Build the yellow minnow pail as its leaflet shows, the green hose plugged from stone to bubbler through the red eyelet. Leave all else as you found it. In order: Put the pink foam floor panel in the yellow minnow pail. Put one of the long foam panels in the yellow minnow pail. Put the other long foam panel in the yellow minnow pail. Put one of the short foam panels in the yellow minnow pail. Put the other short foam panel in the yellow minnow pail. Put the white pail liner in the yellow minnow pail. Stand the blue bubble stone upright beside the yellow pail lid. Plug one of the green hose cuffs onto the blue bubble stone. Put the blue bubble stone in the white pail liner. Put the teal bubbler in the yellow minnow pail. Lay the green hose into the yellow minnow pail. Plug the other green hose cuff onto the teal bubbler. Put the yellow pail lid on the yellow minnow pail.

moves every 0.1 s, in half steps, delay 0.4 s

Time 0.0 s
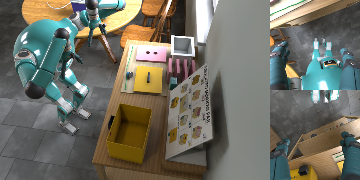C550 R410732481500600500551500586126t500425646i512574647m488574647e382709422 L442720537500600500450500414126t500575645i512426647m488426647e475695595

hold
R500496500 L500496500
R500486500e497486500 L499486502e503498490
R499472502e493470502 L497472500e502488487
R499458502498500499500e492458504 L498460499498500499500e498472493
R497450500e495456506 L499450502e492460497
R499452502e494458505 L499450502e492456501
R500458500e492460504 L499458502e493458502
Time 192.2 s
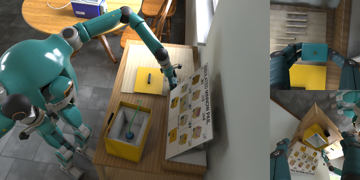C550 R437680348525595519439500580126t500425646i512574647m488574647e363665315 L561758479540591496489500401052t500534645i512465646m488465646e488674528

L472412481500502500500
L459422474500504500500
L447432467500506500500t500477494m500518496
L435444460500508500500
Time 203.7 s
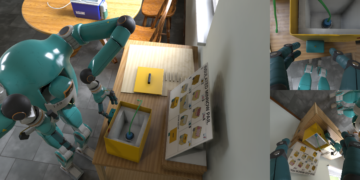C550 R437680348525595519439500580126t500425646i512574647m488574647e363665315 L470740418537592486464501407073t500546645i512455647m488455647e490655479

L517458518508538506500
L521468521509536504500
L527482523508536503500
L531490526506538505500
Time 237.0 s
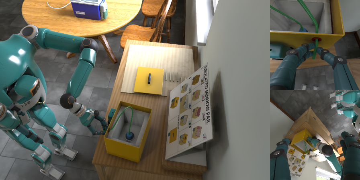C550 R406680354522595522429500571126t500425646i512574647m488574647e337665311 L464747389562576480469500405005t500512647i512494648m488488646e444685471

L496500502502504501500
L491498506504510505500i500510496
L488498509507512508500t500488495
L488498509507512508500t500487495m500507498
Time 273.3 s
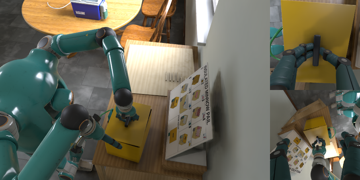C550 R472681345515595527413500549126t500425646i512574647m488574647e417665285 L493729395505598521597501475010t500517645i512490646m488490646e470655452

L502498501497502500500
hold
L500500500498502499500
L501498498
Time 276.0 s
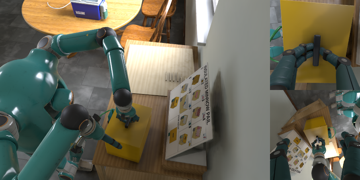C550 R472680345516595527413500549126t500425646i512574647m488574647e417665285 L494730394507598519595499470010t500517645i512490646m488490646e470655453

hold
hold
hold
hold
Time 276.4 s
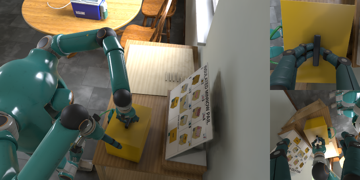C550 R472681345515595527413500549126t500425646i512574647m488574647e417665285 L494731394507598519595499470010t500517645i512490646m488490646e470656453

Lt500487495i500510496m500510496
Lt500497499i500502499m500502499
Lt500501500i500499500m500499500
Lt500502500i500498500m500498500
Lt500503500i500497500m500497500
Lt500505500i500493500m500493500
Lt500513499i500485500m500482500
Lt500509499m500480500
Lt500505500m500481500
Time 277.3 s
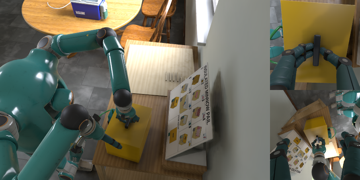C550 R472680345516595527413500549126t500425646i512574647m488574647e417665285 L494731394507598519595499470014t500520646i512488646m488488646e470656453

Li500495500m500487500
Lm500492500
Lt500499500
Lm500499501
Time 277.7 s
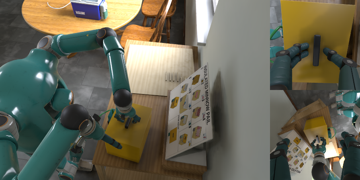C550 R472680345516595527413500549126t500425646i512574647m488574647e417665285 L494731394507598519595500470039t500530645i512476646m488473646e470656453

Lm500502501
Lm500504501
L500496500m500505501
L500482500m500506500
L500466500m500505500
L498454503m500504500
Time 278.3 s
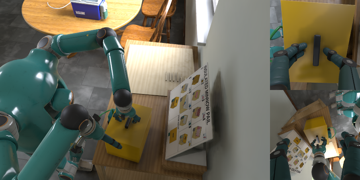C550 R472680345516595527413500549126t500425646i512574647m488574647e417665285 L494731394506598519595500470044t500529645i512473646m488464646e470656453

L498448509
L500446520
L499446534
L499444552
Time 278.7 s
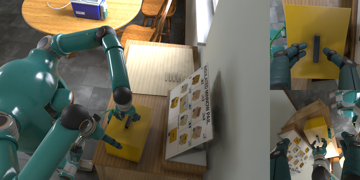C550 R472680345515595527413500549126t500425646i512574647m488574647e417665285 L494726394506598519595500470041t500529645i512472646m488470647e470654453

L499442564
L496446568
L498454559
L500464543
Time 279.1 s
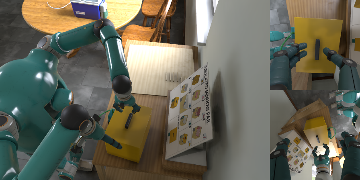C550 R472681345515595527413500549126t500425646i512574647m488574647e417665285 L493715400507598519595499470040t500529645i512472646m488472647e468648458

L499476527
hold
L499498504
L500500500
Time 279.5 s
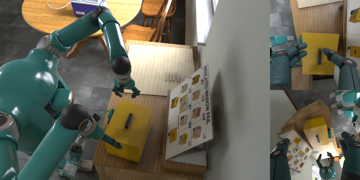C550 R472680345516595527413500549126t500425646i512574647m488574647e417665285 L493703413507598519595499470040t500529645i512472646m488472647e465642472

hold
hold
hold
hold
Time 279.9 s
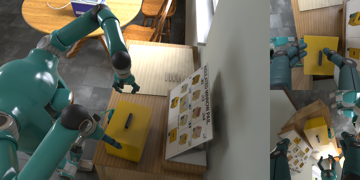C550 R472681345515595527413500549126t500425646i512574647m488574647e417665285 L493701416507598519595499470040t500529645i512472646m488472647e464641475

hold
hold
hold
hold
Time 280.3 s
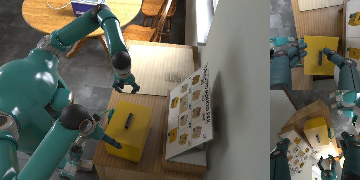C550 R472680345516595527413500549126t500425646i512574647m488574647e417665285 L493701416507598519595500470040t500529645i512472646m488472647e464641475

hold
hold
hold
hold
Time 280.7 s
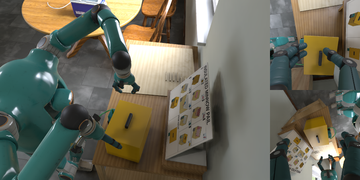C550 R472680345516595527413500549126t500425646i512574647m488574647e417665285 L493701416507598519595500470040t500529645i512472646m488472647e464641475

done
